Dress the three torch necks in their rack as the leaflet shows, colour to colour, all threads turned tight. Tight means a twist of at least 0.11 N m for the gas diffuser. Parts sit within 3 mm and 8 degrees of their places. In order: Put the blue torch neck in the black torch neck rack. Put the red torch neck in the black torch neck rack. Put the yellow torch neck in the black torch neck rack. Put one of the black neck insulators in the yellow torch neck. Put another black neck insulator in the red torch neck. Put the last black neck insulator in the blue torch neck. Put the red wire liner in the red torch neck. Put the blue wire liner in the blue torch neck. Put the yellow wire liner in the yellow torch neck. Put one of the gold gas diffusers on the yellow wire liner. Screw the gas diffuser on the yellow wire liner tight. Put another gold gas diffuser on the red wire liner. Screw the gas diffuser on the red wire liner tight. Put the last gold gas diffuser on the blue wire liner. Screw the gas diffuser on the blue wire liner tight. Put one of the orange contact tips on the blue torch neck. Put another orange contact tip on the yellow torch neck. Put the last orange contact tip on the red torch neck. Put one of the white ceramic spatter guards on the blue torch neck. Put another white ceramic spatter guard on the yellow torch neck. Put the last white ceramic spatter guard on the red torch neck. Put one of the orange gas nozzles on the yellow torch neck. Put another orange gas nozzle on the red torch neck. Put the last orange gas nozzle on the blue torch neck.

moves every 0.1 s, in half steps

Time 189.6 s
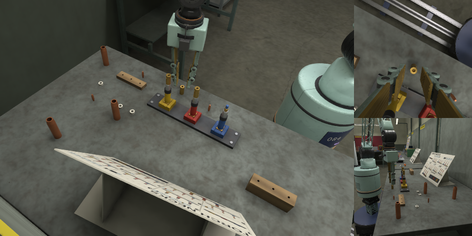C550 R515657430500600499598500478037e580474426

hold
R503520500
R503538500
R501544501
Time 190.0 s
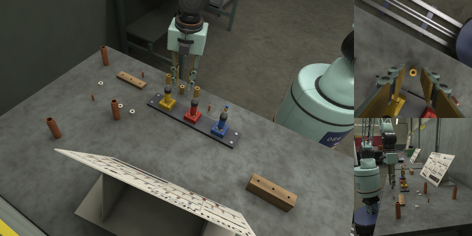C550 R516662430500600500598500478037e578475426

R500530500
R500516500
hold
hold
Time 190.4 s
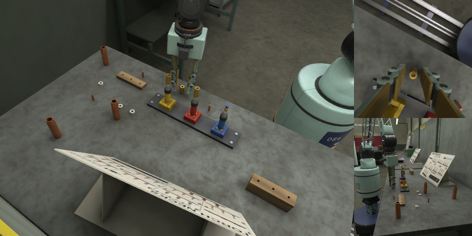C550 R516665430500600500598500478037e574478427

R500498500500500500463
R500500500
hold
hold
